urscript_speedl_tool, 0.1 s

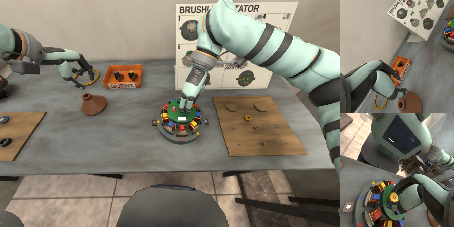R 56 284 211, 0 100 -1, -60 0 -80, 22, tips 12 19 105, 21 53 106, 6 54 106. L -252 229 265, 0 100 0, -32 0 -95, 16, tips 13 -19 104, 13 -59 105, 6 -36 62. Base. Head 3 41. Camera 1231, -1 84 54, 100 1 0

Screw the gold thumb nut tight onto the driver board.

speedl(in_tool([0.000, 0.000, 0.000, 0.03, -0.02, 0.45]), a=5) # right
rq_move(235) # right
set_thumb([0.004, 0.058, -0.009]) # right
set_index([0.000, 0.000, 0.000]) # right
set_middle([0.000, -0.012, -0.007]) # right
speedl(in_tool([0.000, 0.000, 0.000, 0.00, 0.00, 0.00]), a=5) # left
rq_move(204) # left
set_thumb([0.000, 0.000, 0.000]) # left
set_index([0.000, 0.000, 0.000]) # left
set_middle([0.000, 0.000, 0.000]) # left
set_base([0.000, 0.000, 0.00])
set_head([0.00, 0.00])
